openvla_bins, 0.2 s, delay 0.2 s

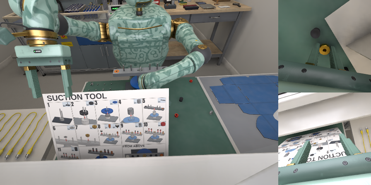R -234 1 363, 3 97 25, -100 3 1, 75. L 50 111 670, 4 72 69, -71 51 -48, 26. Base. Camera 577, -5 -72 -70

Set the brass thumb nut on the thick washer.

128 128 128 128 128 128 174 127 120 122 128 126 126 37 128 128 128
